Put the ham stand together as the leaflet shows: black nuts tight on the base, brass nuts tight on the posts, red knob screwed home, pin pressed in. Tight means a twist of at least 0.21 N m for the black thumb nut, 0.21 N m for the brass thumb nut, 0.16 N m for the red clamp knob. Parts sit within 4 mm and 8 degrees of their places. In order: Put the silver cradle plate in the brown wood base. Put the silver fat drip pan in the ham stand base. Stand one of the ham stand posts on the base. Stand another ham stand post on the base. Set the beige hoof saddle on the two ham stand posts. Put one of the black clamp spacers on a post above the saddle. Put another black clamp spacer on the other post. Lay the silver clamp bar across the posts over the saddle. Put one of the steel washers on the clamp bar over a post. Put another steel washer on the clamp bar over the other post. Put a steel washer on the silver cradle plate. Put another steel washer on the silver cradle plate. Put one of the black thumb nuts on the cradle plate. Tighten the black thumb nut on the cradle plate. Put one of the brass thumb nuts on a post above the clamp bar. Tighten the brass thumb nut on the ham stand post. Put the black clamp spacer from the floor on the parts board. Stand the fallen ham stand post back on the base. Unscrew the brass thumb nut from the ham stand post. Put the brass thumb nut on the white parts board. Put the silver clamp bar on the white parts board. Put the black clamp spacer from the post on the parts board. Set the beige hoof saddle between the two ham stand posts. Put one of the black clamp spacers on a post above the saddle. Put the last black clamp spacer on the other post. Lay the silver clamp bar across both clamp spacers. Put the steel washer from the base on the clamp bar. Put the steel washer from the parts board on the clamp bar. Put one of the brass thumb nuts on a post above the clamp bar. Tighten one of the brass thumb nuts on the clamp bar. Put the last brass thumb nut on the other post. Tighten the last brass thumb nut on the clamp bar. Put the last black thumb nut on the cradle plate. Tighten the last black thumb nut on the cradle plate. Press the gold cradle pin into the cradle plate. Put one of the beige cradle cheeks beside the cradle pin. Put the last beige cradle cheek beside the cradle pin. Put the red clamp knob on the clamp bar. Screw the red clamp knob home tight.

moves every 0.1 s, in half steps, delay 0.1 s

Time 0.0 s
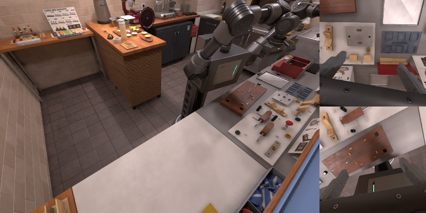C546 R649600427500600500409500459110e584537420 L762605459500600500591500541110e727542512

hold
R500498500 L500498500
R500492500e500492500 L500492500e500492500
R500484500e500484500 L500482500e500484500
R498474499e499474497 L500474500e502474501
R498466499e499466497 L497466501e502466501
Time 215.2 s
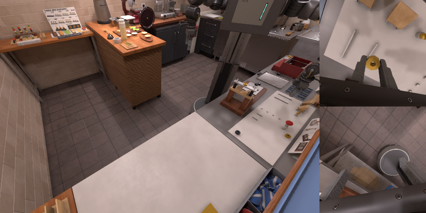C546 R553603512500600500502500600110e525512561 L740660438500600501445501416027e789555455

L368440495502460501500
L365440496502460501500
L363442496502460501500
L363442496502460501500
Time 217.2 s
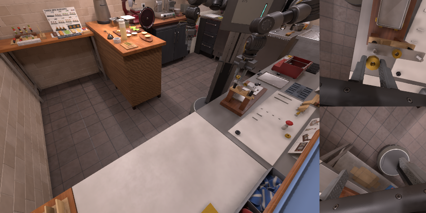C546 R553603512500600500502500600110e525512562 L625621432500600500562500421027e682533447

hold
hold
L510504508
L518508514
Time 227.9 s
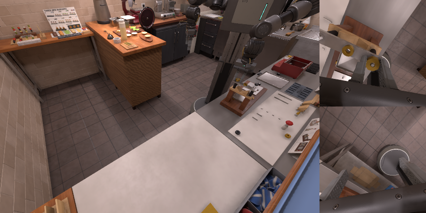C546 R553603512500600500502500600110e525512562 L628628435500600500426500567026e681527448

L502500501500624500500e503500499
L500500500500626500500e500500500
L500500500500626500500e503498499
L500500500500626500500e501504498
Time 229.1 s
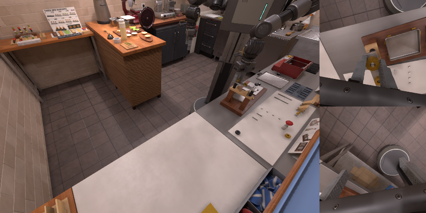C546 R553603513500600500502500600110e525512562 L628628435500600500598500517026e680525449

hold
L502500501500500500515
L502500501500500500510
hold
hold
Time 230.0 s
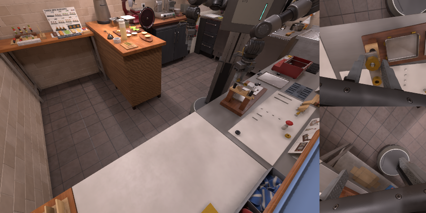C546 R553603512500600500502500600110e525512562 L628628435500600500594500535036e681526448

L501500498500376500500
L500500500500376500500
L500500500500376500500
L499500502500378500500
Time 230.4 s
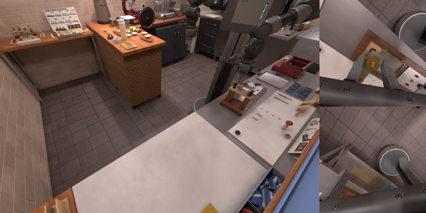C546 R553603512500600500502500600110e525512562 L629628435500600500537500593036e683532446

L502500501500376500500
L502500501500376500500e507512494
L502500501500376500500e499498502
L500500500500376500500e497494503
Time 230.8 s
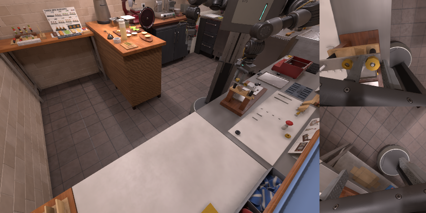C546 R553603512500600500502500600110e525512562 L629628435500600500456500590036e685537444

L499500502500376500500e500504500
L500498500500378500500e500498500
L500500500500376500500e501498498
L501500498500376500500e500500500
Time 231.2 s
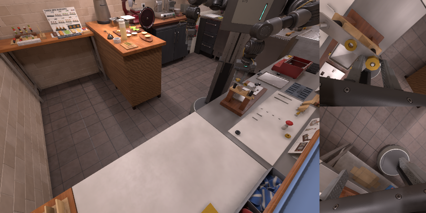C546 R553603513500600500502500600110e525512562 L628628435500600500404500529036e685537444

L500500500500376500500e500500500
L500500500500376500500e500504500
L499498502500376500500e501500498
L500500500500374500500e501496498
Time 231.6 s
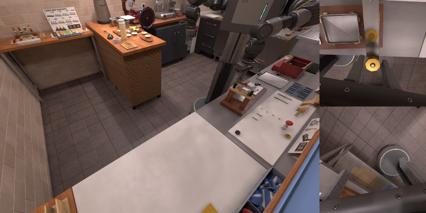C546 R553603512500600500501500600110e525512562 L628628435500600500414500449036e685537445

L502500501500376500500e500498500
L502500501500378500500e500498500
L500500500500376500500e501502498
L500500500502376501500e500498500
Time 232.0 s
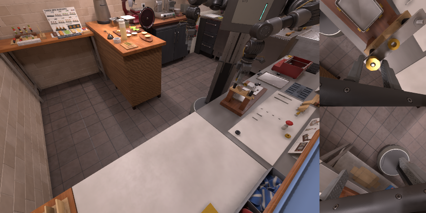C546 R553603512500600500502500600110e525512562 L628628435500600499481499402036e685537444

L500500500502376501500e500498500
L500498500500376500500
L500500500500400500463
L502500501500444500500
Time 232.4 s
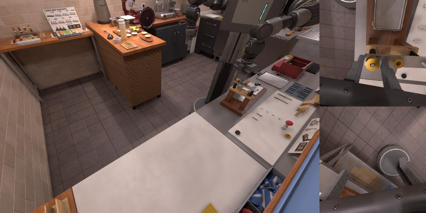C546 R553603512500600500502500600110e525512562 L628628435500600500559500420036e685537445

hold
L500500500500498500500
hold
hold
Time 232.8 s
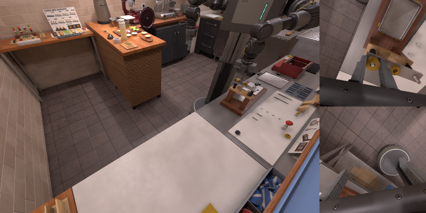C546 R553603512500600500502500600110e525512562 L629628435500600500577500437026e685539444

L500500500500526500500
L500500500500570500500e497478501
L500500500500606500500
L500500500500622500500
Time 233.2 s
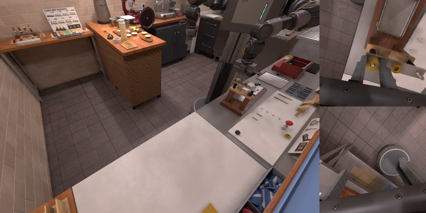C546 R554603512500600500502500600110e525512562 L629628435500600500564500423026e685538444

L500500500500624500500e490468509
L500500500500624500500
L500500500498624499500
L502500501498624499500
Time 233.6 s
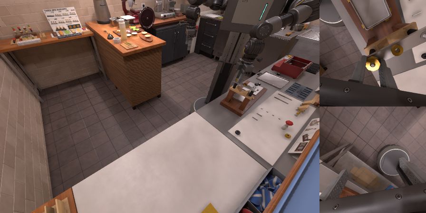C546 R554603512500600500502500600110e525512562 L628628435500600500487500401026e683531446

L500500500498624499500
L500500500500624500500e496488505
L500500500500624500500e499494502
L500500500500624500500e503500499
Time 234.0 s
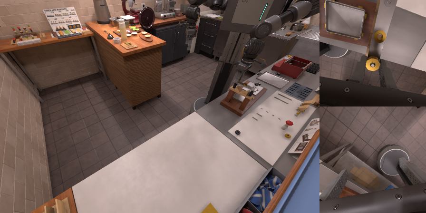C546 R553603512500600500502500600110e525512562 L628628435500600500418500443026e681527448

L500500500500624500500e500500500
L500500500500624500500e503500499
L500500500500626500500e503498499
L500500500500624500500e503500499
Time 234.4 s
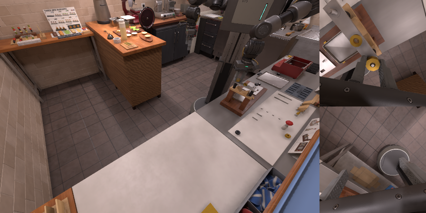C546 R553603512500600500502500600110e525512562 L628628435500600500403500523026e681527448

L500500500500626500500e503504497
L502500501500624500500e503504497
L502500501500624500500e503498499
L502500501500626500500e499494502
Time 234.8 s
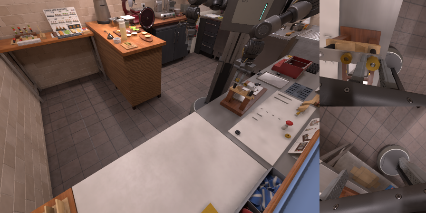C546 R553603512500600500502500600110e525512562 L628628435500600500452500588026e681528447

L500500500500626500500e500500500
L500500500500626500500e500500500
L500500500500624500500e500500500
L500500500500626500500e500500500
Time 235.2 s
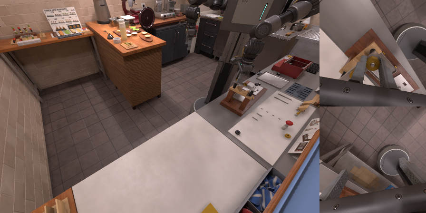C546 R553603512500600500502500600110e525512562 L628628435500600500533500595026e681527447

L500500500500624500500
L500500500500624500500
L502500501500600500500
L500500500500556500500
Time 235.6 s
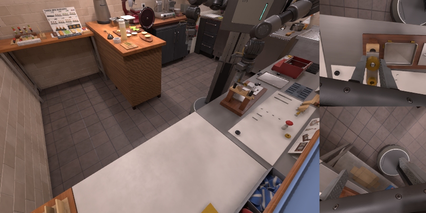C546 R554603512500600500502500600110e525512562 L628628435500600500592500539026e680525448

hold
hold
hold
L502500501500500500515
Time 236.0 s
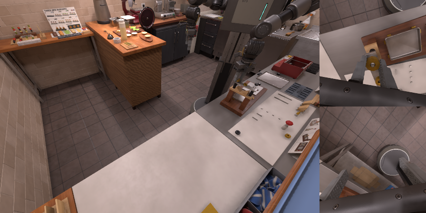C546 R553603512500600500502500600110e525512562 L628628435500600500599500515026e680524449

L502500501500500500510
hold
hold
hold
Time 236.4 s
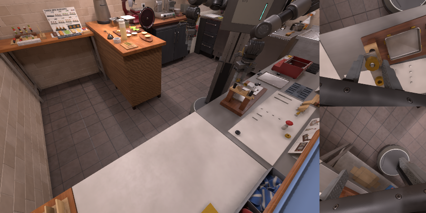C546 R553603512500600500502500600110e525512562 L629628435500600500599500515036e680524449

hold
L500498500500474500500
L500500500500430500500
L500500500500394500500
L500502500500378500500
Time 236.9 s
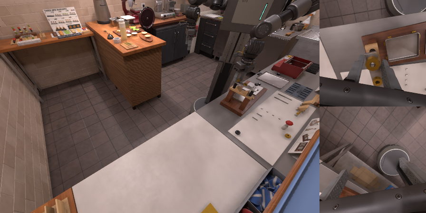C546 R553603513500600500502500600110e525512562 L629628435500600500594500533036e680525449

L501500498500376500500
L500500500500376500500
L500498500500376500500
L500500500500376500500
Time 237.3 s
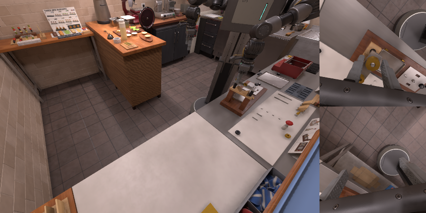C546 R554603512500600500502500600110e525512562 L628628435500600500539500592036e683531446

L502500501500378500500
L502500501500378500500e506520496
L502500501500378500500e503510499
L500500500500376500500e500502500
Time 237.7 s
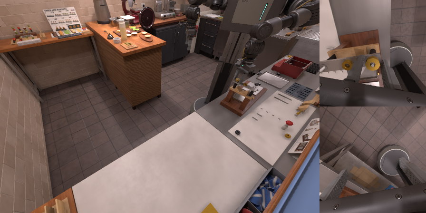C546 R553603512500600500502500600110e525512562 L629628435500600500458500591036e685536445

L500500500500376500500e500500500
L500500500500376500500e501500498
L499500502500378500500e497498503
L500498500500376500500e497496503
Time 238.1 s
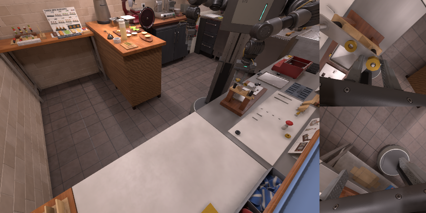C546 R553603513500600500502500600110e525512562 L629628435500600500405500531036e685537444

L500500500500376500500e500502500
L500498500500374500500e500502500
L500500500500376500500e501506498
L500498500500376500500e501498498
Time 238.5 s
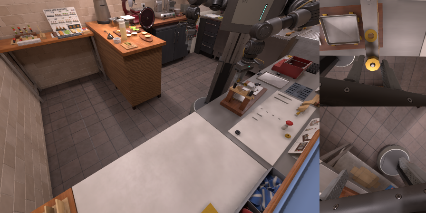C546 R553603512500600500502500600110e525513562 L629628435500600500413500450036e685537445

L502502501500376500500e501498498
L502502501500376500500e501498498
L500500500500376500500e501496498
L500500500502374501500e499504502
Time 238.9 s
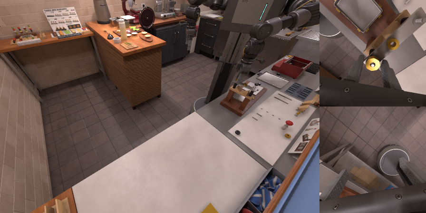C546 R553603512500600500502500600110e525512562 L629628435500600499478499402036e685537445

L500498500502376501500e499498502
L500500500500376500500e501498498
L502502501500402500463
L499500502500446500500
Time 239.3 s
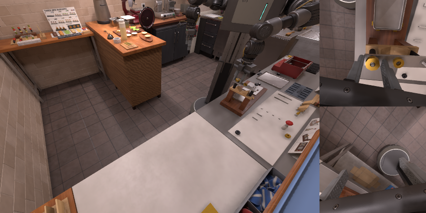C546 R553603512500600500502500600110e525512562 L629628435500600500558500419036e685537445

L500498500
L502498501500498500500
L502498501500524500500
L502498501500568500500e497476503
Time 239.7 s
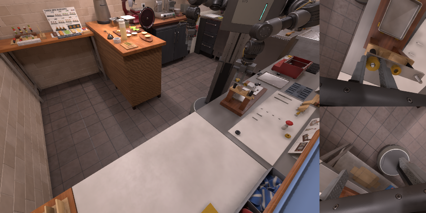C546 R553603512500600500502500600110e525512562 L628629435500600500576500435026e685538444

L500498500500606500500
L500498500500622500500
L500498500500622500500
L500498500500622500500e489466511
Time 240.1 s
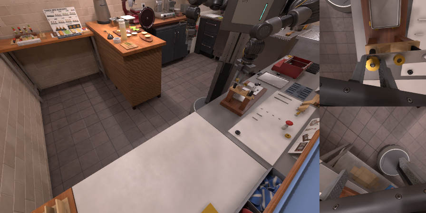C546 R554603512500600500502500600110e525512562 L629629435500600500528500404026e684533445

L500498500498622499500
L502498501498624499500e492478508
L502498501498622499500
L500498500500622500500e499494502
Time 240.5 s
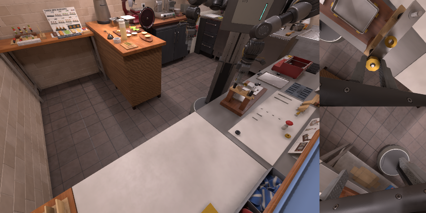C546 R553603512500600500502500600110e525512562 L629629435500600500448500415026e682528447

L500500500500622500500e500500500
L500498500500624500500e503504497
L500498500500624500500e503504497
L500498500500622500500
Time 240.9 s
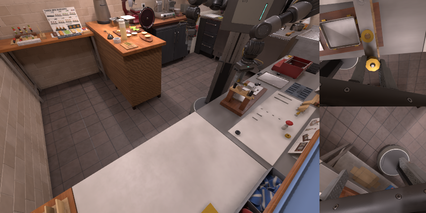C546 R553603512500600500501500600110e525512562 L628629435500600500402500480026e681528447

L500498500500616500500e503500499
L502500501500604500500
L502500501500588500500e506504496
L502498501500576500500
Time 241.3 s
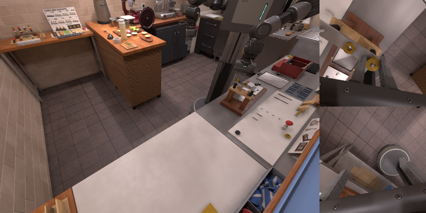C546 R553603512500600500502500600110e525512562 L628629435500600500416500554026e681528447

L500498500500562500500
L500498500500550500500e503500499
L500498500500534500500
hold
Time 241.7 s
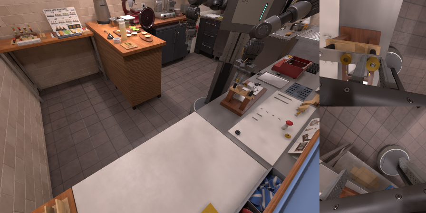C546 R553603512500600500502500600110e525512562 L628629435500600500446500584026e681527448

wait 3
L502498501
hold
hold
L504498502500524500500
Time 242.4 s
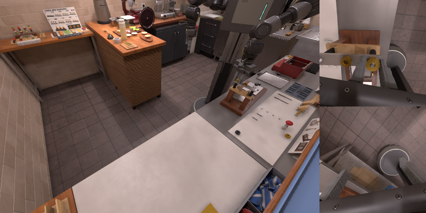C546 R553603512500600500502500600110e525512562 L628629435500600500452500588026e682528447

L504498502500546500500
L502498501500560500500e503498499
L502498501500558500500
L500498500500540500500
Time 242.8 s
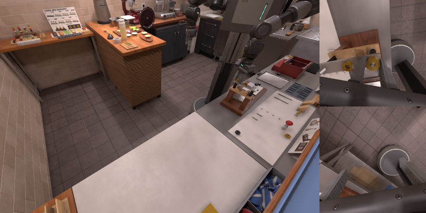C546 R553603512500600500502500600110e525512562 L629629435500600500478500598027e681527448

L500498500
hold
hold
L500498500499514502500
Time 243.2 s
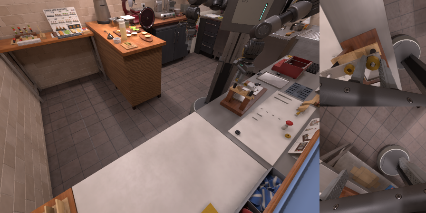C546 R553603512500600500502500600110e525512562 L629629435500600500490500599026e681527448

L500498500499528502500e503504497
L502498501500536500500e507510494
L500498500500536500500
L500498500500524500500
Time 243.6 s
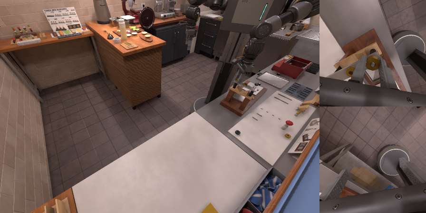C546 R553603512500600500502500600110e525512562 L629629435500600500506500600026e682528447

L502498501500512500500
hold
hold
hold
L500484500
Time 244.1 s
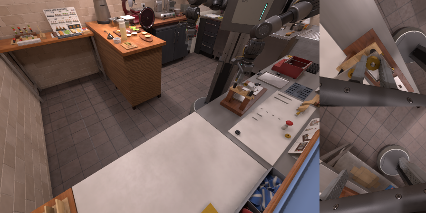C546 R553603512500600500502500600110e525512562 L629628435500600500514500599026e682528447

L500466500
L500438500500502500500
L501424503
L501426503
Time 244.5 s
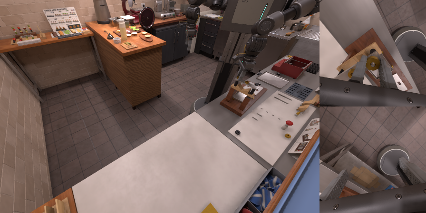C546 R553603512500600500502500600110e525512562 L629622434500600500514500599026e683524447

L501446503
L500472500
hold
hold
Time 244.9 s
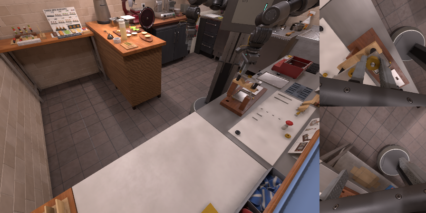C546 R554603513500600500502500600110e525512562 L629613435499600500515500599026e685517448

hold
hold
L501496503498500499500
B501500499
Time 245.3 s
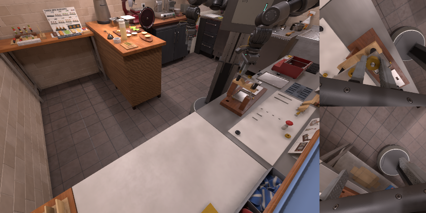C546 R553603512500600500502500600110e525512562 L629613435500600500515500599026e684517448

B507500495
B519500488
B532499477
R494504493 B544498466
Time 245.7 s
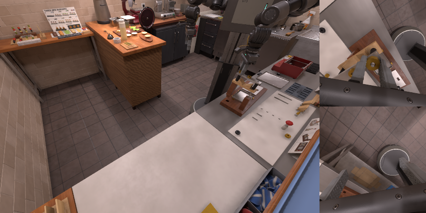C546 R552603511500600499503501600110e524512560 L626613432500600500516500599027e682517445

B554498461
B559498461
B560497458
L498496504 B558497458
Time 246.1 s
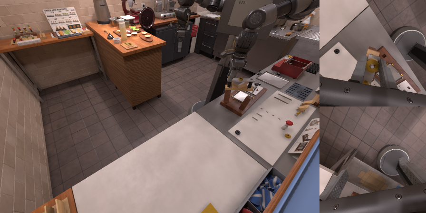C546 R534603503500600500513500599110e513512556 L600614417500600500526500597027e660517427

B553497464
B544498471
B532498479
B519499489
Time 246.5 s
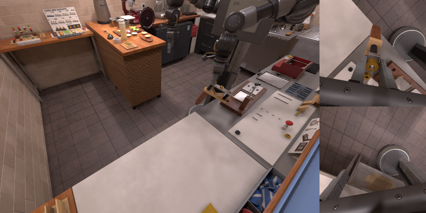C546 R518604500500600500523500597110e503512555 L575614408500600500536500593026e634517411

R509496504 L509492504
hold
L511492505
hold
